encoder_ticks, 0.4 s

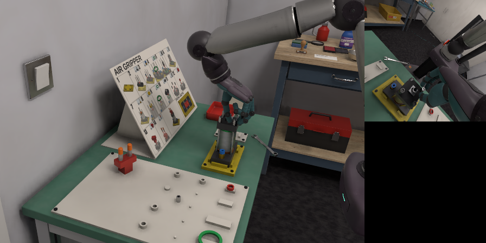R joints -3 33 0 79 -7 105 168, 472 -18 149, 0 1 -100, -97 -26 0, 14, tips 15 32 125, 23 61 126, 6 62 125, -10 40 66, -22 39 59. Torso joints 633. Base. Camera 344 881 588, 27 -85 -46, -94 -33 6
2019,2423,2050,2942,1965,3238,3962,14,15,32,125,23,61,126,6,62,125,-10,40,66,-22,39,59,633,0,0,2048

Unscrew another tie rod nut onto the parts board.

2019,2424,2050,2941,1965,3238,3962,3,15,38,125,23,56,126,6,57,125,-10,40,66,-21,39,59,633,0,0,2048
